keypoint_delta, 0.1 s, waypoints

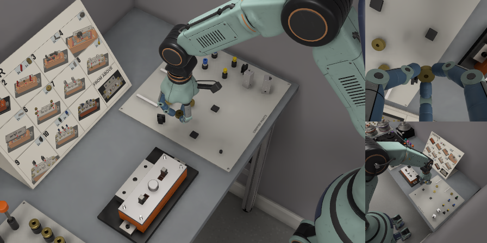R -5 1063 793, 0 100 1, -57 1 -82, 20, tips 0 -17 146, 15 9 146, -16 9 146. Base. Camera 1153, 0 81 58, 100 0 0

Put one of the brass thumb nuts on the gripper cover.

R500485476483501490518501505t500508496i490494495m510495495 B500500500
